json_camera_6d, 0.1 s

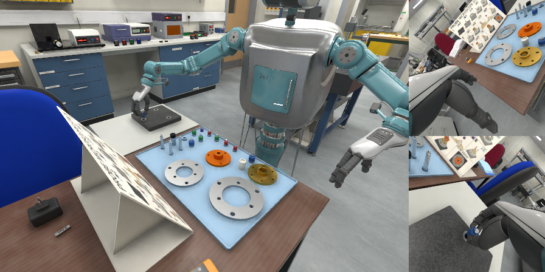R -305 -112 1017, -4 85 53, -60 41 -69, 16, tips 16 31 124, 24 62 126, 6 62 125. L 385 101 539, -3 84 54, 92 -19 34, 96, tips 15 12 123, 21 -106 124, 4 -106 125. Base. Camera 514, 3 -85 -53
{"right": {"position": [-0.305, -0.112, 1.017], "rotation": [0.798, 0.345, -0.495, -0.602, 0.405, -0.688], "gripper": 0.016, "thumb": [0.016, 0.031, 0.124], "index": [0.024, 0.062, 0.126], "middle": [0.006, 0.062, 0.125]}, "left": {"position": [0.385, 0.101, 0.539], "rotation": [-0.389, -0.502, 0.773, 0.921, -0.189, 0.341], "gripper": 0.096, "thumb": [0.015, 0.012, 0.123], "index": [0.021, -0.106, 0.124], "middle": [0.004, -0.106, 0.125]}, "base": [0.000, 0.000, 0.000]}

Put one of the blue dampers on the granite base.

{"right": {"position": [-0.304, -0.108, 1.019], "rotation": [0.797, 0.345, -0.495, -0.602, 0.405, -0.688], "gripper": 0.001, "thumb": [0.018, 0.049, 0.118], "index": [0.022, 0.052, 0.122], "middle": [0.006, 0.054, 0.121]}, "left": {"position": [0.385, 0.101, 0.539], "rotation": [-0.389, -0.502, 0.773, 0.921, -0.189, 0.341], "gripper": 0.096, "thumb": [0.015, 0.012, 0.123], "index": [0.021, -0.106, 0.124], "middle": [0.004, -0.106, 0.125]}, "base": [0.000, 0.000, 0.000]}
